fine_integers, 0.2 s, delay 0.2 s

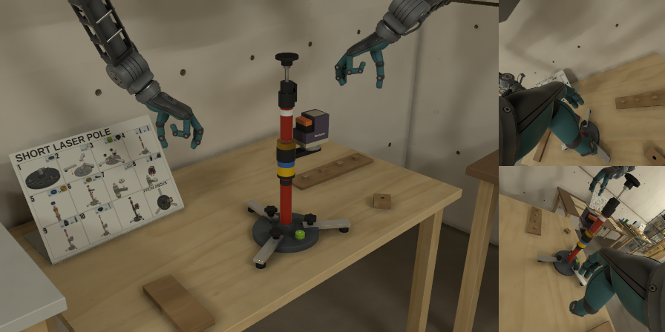R 29 -356 294, 0 0 -100, 62 78 0, 57, tips 15 11 124, 24 82 125, 7 83 125, -10 40 66. L 221 94 401, 0 -1 -100, 89 45 -1, 80, tips 15 1 124, 24 -94 125, 7 -94 125, -10 -41 66. Base. Camera 1109 -988 805, -71 56 -42, 63 78 -2
2857,-35564,29355,-10328,-29652,22,5651,1460,1096,12407,2352,8235,12495,658,8258,12530,-976,4015,6590,22077,9389,40062,-16431,-26759,108,7978,1487,50,12427,2389,-9408,12534,667,-9447,12491,-974,-4058,6554,0,0,0

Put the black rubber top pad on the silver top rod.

2855,-35573,29357,-10329,-29654,26,5662,1441,1041,12410,2350,8253,12496,655,8263,12526,-978,4040,6570,22451,10900,38260,-16432,-26765,61,8005,1473,51,12423,2384,-9482,12595,664,-9451,12486,-978,-4094,6528,1,-21,0
